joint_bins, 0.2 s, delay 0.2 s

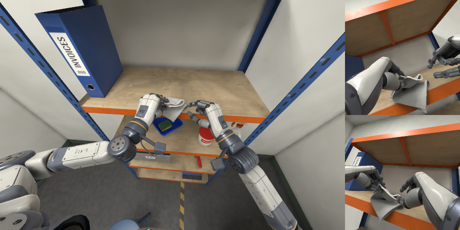R joints -4 30 -17 133 -152 12 -156, 425 -35 1363, 61 71 -35, 50 0 87, 5, tips 15 32 125, 15 61 126, 6 44 74, -10 40 66, -21 39 60. L joints 42 57 -68 141 -33 -59 99, 449 59 1365, 75 -40 -52, -57 -1 -82, 0, tips 14 -38 125, 16 -55 126, 7 -44 65, -10 -42 58, -21 -41 53. Torso joints 875. Camera 119 7 1666, 67 6 -74, 8 -100 0

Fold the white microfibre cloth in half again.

128 128 128 128 128 128 128 13 128 128 128 128 128 128 128 128 128 128 128 128 128 128 128 127 125 124 127 118 124 128 0 128 128 128 128 128 128 128 128 128 128 128 128 128 128 128 128
